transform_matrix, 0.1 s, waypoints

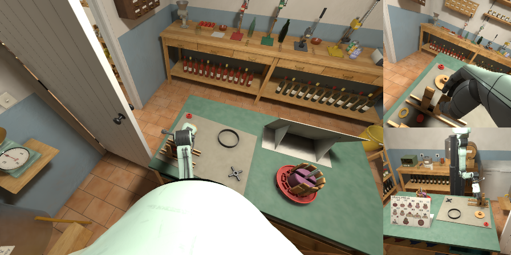R 588 68 141, 11 24 -97, 92 -40 0, 22, tips 19 36 148, 30 77 150, 8 77 150, -13 48 80. Base. Camera 104 2 895, 59 2 -80, 3 -100 0
matrix: 0.387 0.916 0.106 0.588 0.885 -0.402 0.236 0.068 0.258 0.003 -0.966 0.141; gripper: 0.022; thumb: 0.019 0.036 0.148; index: 0.030 0.077 0.150; middle: 0.008 0.077 0.150; ring: -0.013 0.048 0.080
base: 0.000 0.000 0.000

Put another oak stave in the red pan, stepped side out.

matrix: 0.380 0.919 0.103 0.588 0.888 -0.394 0.237 0.068 0.258 0.002 -0.966 0.141; gripper: 0.007; thumb: 0.020 0.043 0.148; index: 0.030 0.067 0.150; middle: 0.008 0.068 0.150
base: 0.001 0.000 0.000
